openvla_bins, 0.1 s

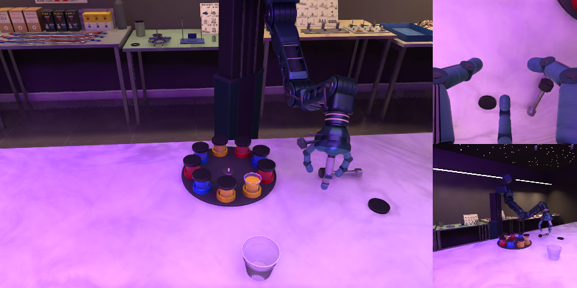R 307 88 900, -1 84 54, 27 -52 81, 72, tips 0 -44 153, 38 22 152, -38 22 153. Base. Camera 671, 0 -84 -54

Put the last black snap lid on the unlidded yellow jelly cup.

146 129 127 128 117 121 124 128 128 128 128 128 128 128 128 128 128 128 128
